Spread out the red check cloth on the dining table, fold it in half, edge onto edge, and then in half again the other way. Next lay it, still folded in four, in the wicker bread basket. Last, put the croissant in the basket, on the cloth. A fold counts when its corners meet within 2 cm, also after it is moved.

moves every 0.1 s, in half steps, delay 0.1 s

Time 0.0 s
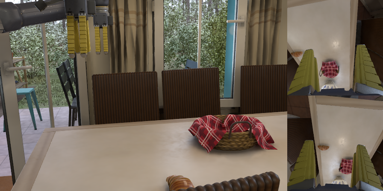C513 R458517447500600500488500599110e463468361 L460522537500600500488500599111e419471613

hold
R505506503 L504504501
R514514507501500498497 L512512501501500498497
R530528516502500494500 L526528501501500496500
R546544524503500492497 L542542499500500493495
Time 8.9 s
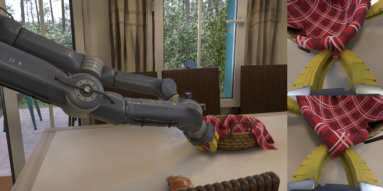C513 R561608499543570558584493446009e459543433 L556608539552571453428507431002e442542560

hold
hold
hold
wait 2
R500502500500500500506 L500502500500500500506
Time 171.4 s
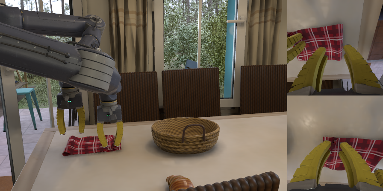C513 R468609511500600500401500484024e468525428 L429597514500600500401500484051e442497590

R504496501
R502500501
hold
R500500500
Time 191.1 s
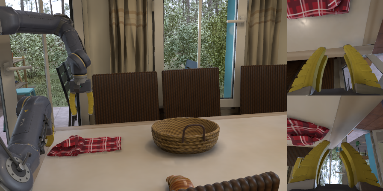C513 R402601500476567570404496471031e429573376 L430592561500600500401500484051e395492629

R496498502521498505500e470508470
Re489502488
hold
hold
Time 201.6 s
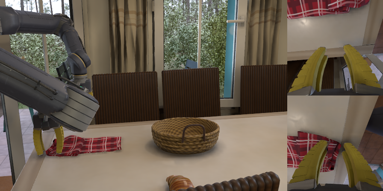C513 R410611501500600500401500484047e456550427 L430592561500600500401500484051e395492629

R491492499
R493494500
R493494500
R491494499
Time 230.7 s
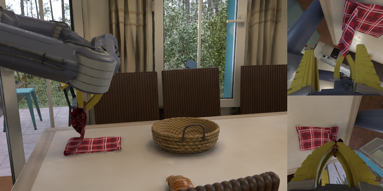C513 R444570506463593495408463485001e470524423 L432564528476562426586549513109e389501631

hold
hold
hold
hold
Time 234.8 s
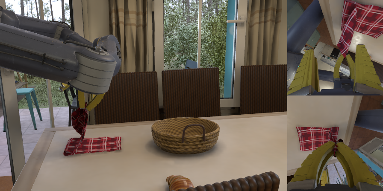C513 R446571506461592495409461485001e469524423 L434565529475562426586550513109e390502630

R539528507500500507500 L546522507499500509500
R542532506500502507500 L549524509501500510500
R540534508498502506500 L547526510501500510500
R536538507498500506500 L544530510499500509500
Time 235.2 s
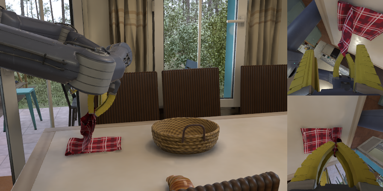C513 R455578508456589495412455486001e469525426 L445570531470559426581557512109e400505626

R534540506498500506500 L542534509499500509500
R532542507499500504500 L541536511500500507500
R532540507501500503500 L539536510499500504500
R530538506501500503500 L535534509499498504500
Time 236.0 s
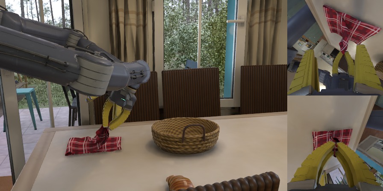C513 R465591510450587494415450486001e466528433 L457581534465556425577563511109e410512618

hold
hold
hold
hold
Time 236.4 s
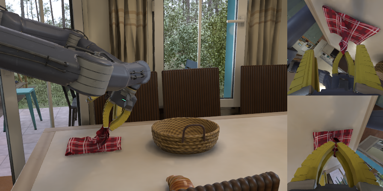C513 R465591510450587494415450486001e466528433 L457581534465556425577563512109e411512618

hold
hold
hold
hold
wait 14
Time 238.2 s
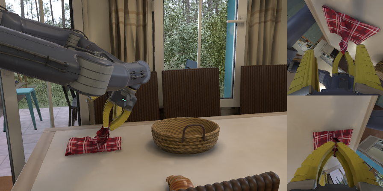C513 R465591510450587494414450486001e466528433 L457581534465556425577563512109e410512618

hold
hold
hold
hold
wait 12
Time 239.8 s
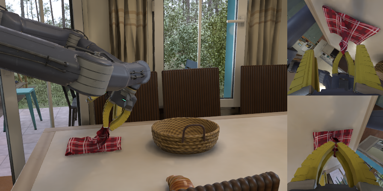C513 R465591510450587494414450486001e466528433 L457581534465556425577563512109e410512618

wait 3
R502504501 L499500502502500497500
R503510502 L496500502506502492500
R505518503 L493498503511506483500
R508526503 L491498503516508477500
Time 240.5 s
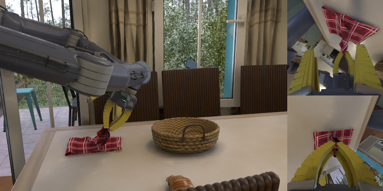C513 R466592510450587494414450486001e466528433 L457582534466558426578561512109e410511619

R511530502 L489498505519508472500
R511532502 L487500505520508470500e484464516
R511530502 L487502501522508471500
R508528503 L487504494524506475496
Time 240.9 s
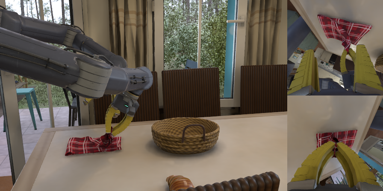C513 R467598511450586494415450486001e465530436 L455581535475572436589543514109e407505622

R506522502 L486508486527506477500
R503520502 L485510480527506477494
R504520501 L484510477529506479500
R505520503 L486510478529504479500
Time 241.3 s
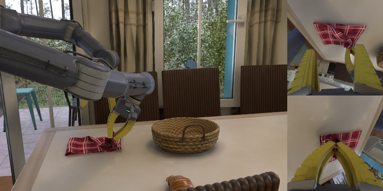C513 R469602511450586494415450486001e463532438 L452583532486586451596524516103e408500622

R506518502 L487510477529504479500
R503516502 L487508479526504479497
R502514501 L491506484520504485500
R502510501 L495504489514502490500
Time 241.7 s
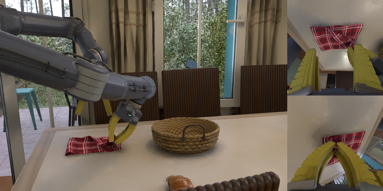C513 R470606511450586494415450486001e462534440 L449585528499595469599506516101e414497618

hold
hold
hold
hold
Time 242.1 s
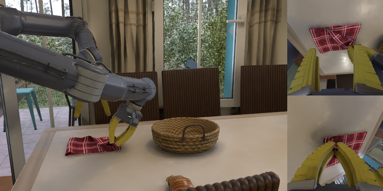C513 R470608512450587494414450486001e461534441 L448585527503597475599501515100e417496616

hold
hold
hold
hold
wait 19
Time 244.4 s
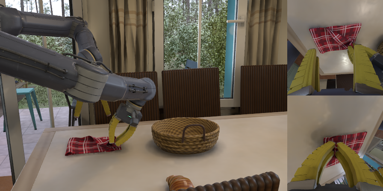C513 R470608512450587494414450486001e461534441 L448585527503597475599501515100e417496616

hold
hold
hold
hold
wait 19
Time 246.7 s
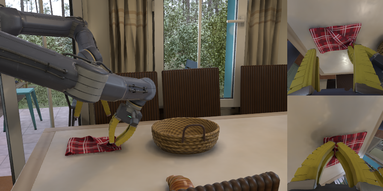C513 R470608512450587494414450486001e461534441 L448585527503597475599501515100e417496616

hold
hold
hold
hold
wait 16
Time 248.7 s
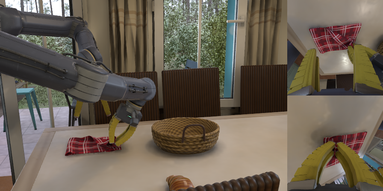C513 R470608512450587494414450486001e461534441 L448585527503597475599501515100e417496616

hold
hold
hold
hold
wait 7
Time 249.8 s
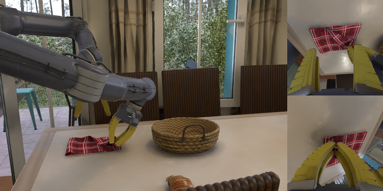C513 R470608512450587494414450486001e461534441 L448585527503597475599501515100e417496616

hold
hold
hold
hold
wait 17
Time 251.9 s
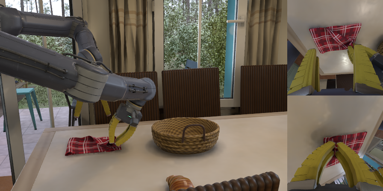C513 R470608512450587494414450486001e461534441 L448585527503597475599501515100e417496616

hold
hold
hold
hold
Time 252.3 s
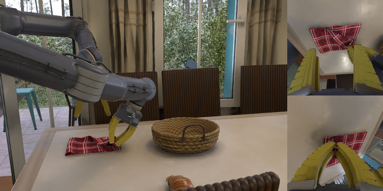C513 R470608512450587494414450486001e461534441 L448585527503597475599501515100e417496616

hold
hold
hold
hold
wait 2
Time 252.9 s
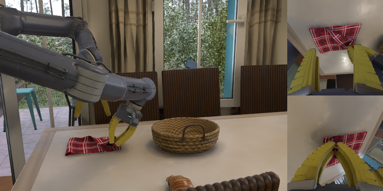C513 R470608512450587494414450486001e461534441 L448585527503597475599501515100e417496616

hold
hold
hold
hold
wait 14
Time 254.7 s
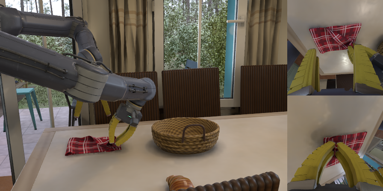C513 R470608512450587494414450486001e461534441 L448585527503597475599501515100e417496616

hold
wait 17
R500498500 L499500502
R497492501501500498500 L499502512498500499500
R494484498501500496500 L499502523496500499500
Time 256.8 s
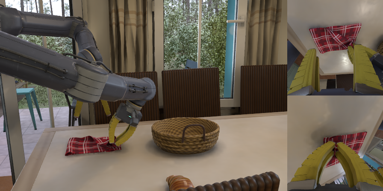C513 R470607512451587494414450486001e462534440 L448585527503597475599501515100e416496617

R488470497500500493500 L500504543494500498500e455494530
R481456497502500489500 L501506559491500499500
R476448496502500487500 L501506566491500499500
R469444496502500487500 L501506563491500499500
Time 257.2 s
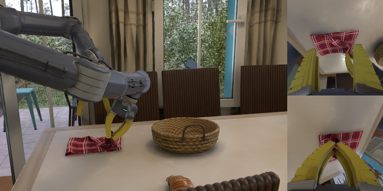C513 R467600511456590495411456486001e464533435 L448586536504595470599501515100e409496622

R460440495502500487500 L501506552494500498500
R451438491502500482500e512488465 L500508539496500499500
R445438489502500482500 L502506526496500499500
R440438489502500482500 L501506520
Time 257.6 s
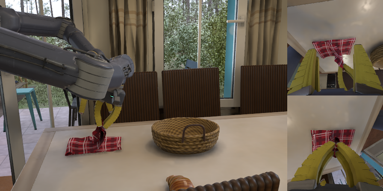C513 R457587509469595497406469485001e468529425 L449588546504594465599501515100e397496628

R439436490501500481500 L502506518497500501500
R436438491502500479500 L500506517
R432444490503500481500 L501504513498500499500
R427450490502498482500 L500502507
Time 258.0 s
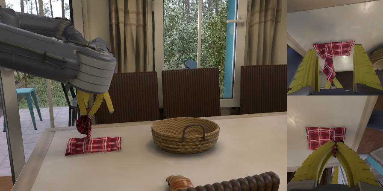C513 R443574507484599499402484485001e470523424 L449589550504593464599501515100e394497629

R425454490501500481500
R423460492501500481500
R425468490501500484500
R429478491501500491500
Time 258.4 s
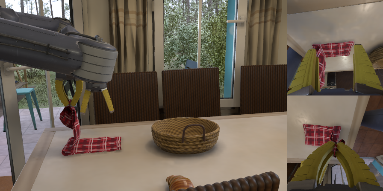C513 R430566506497600500401497485001e470519428 L449589550505593463599501515100e394497629

R435490492501500496500
R442500493
R456502494
R472502495
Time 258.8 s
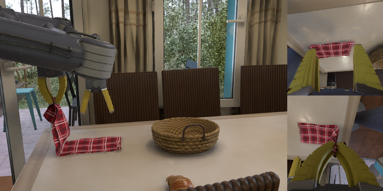C513 R416564504500600500401500485001e468519437 L449589550505593463599501515100e394497629

R487502498
hold
hold
hold
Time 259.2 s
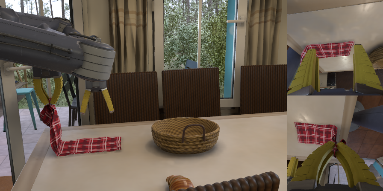C513 R414565504500600500401500485001e468520438 L449589550505593464599501515100e394497629

hold
hold
hold
hold
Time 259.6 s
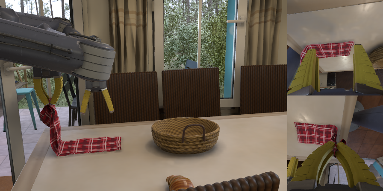C513 R414565504500600500401500485001e468520438 L449589550505593464599501515100e394497629

hold
hold
hold
hold
hold
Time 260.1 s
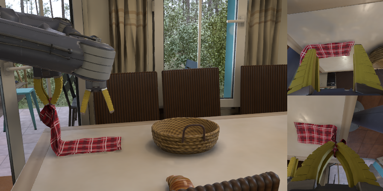C513 R414565504500600500401500485001e468520437 L449589550505593464599501515100e394497629

hold
hold
hold
hold
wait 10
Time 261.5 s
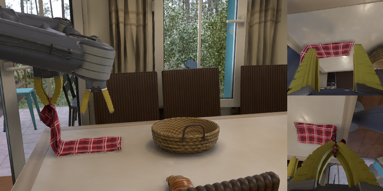C513 R414565504500600500401500485001e468520437 L449589550505593464599501515100e394497629

hold
hold
hold
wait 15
R504500501
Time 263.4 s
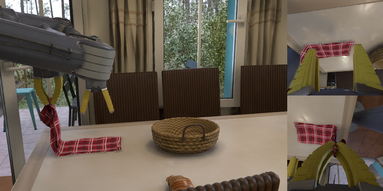C513 R414565504500600500401500485001e468520437 L449589550505593464599501515100e394497629

R512500501499500502500
R524500504499500504500
R533502505500500507500
R543510505499500509500
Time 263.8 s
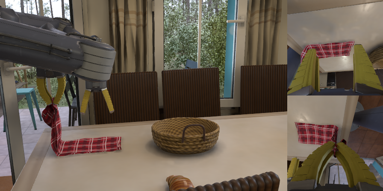C513 R418565504497600500401497485001e469520435 L449589550505593464599501515100e394497629

R550516505498500511500
R555522508498500513500
R559528509499500516500
R559534509499500516500
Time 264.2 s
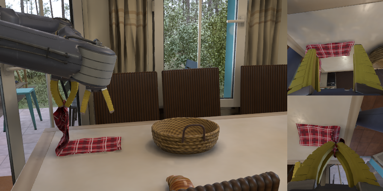C513 R428568506489599498402489485001e469522429 L449589550505593464599501515100e394497629

R559538506498500518500
R558540507498500518500
R558544507498500518500
R555546508498500518500
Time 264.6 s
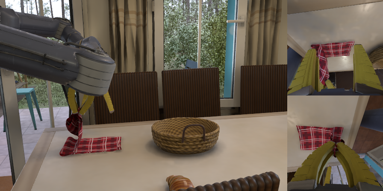C513 R442577507474597496405474485001e469527424 L449589550505593464599501515100e394497629

R552548506499500516500
R552548506499500516500
R550550505499500516500
R549548506498500513500
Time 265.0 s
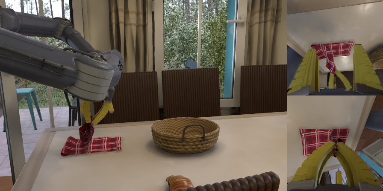C513 R451586508463593495408463485001e467529424 L449589550505593464599501515100e394497629

R544548506499500512500
R539544507499500509500
R535542505499502509500
R533540505499502509500
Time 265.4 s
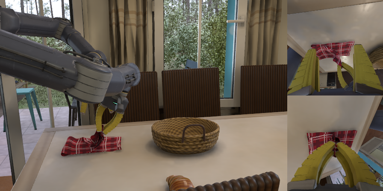C513 R461597509454589494412454486001e465532430 L449589550505593464599501515100e394497629

R531538504500500507500
R522528503499500504500
R515518503499500502500
R507510500
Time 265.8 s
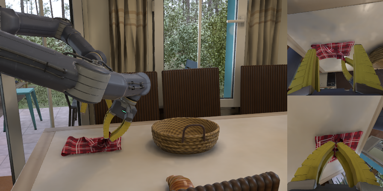C513 R465602510450587494415450486001e464533435 L449589550505593464599501515100e394497629

hold
hold
hold
hold
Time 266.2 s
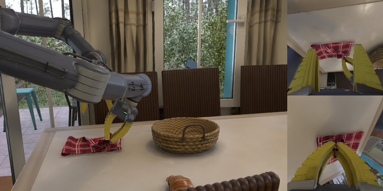C513 R466603510451587494414450486001e463533436 L449589550505593464599501515100e394497629

hold
hold
hold
hold
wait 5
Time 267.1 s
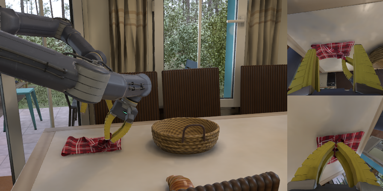C513 R466603510451587494414450486001e463533436 L449589550505593464599501515100e394497629

hold
hold
hold
hold
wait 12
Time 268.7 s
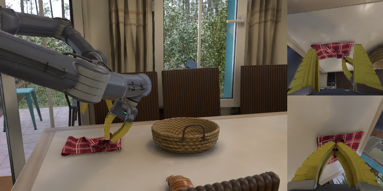C513 R466603510451587494414450486001e463533436 L449589550505593464599501515100e394497629

hold
hold
hold
hold
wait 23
